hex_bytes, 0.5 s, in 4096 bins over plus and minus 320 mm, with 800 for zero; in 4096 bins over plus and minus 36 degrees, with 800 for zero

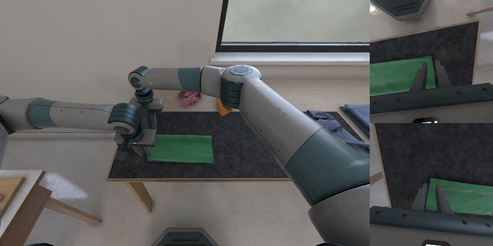R -157 568 445, 0 99 -16, 100 0 -3, 24. L -165 569 327, 0 99 15, -100 0 3, 24. Base. Head 0 49. Camera 629, 0 75 66, 100 0 0

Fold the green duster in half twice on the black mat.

7F57FC85E7FE7F9806C6F7F57F9855800800800C62800800800800800
